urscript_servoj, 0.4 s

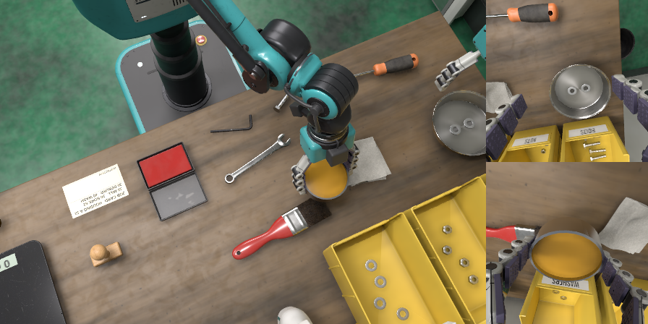R joints -30 53 130 -10 75 33, 660 133 82, 31 -2 -95, 3 100 -1, 89. L joints 27 45 121 0 90 -27, 599 464 150, 1 -1 -100, 1 100 0, 116. Torso joints 281. Camera 794 -92 944, -26 10 -96, 41 91 -1
servoj([-0.5205, 0.9252, 2.2760, -0.1749, 1.3065, 0.5702]) # right
rq_move(60) # right
servoj([0.4685, 0.7892, 2.1085, 0.0068, 1.5643, -0.4756]) # left
rq_move(0) # left
set_torso([0.281])

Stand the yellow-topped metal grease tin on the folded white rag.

servoj([-0.6451, 1.0620, 2.2162, -0.1951, 1.3177, 0.6662]) # right
rq_move(81) # right
servoj([0.4676, 0.7885, 2.1084, 0.0064, 1.5649, -0.4746]) # left
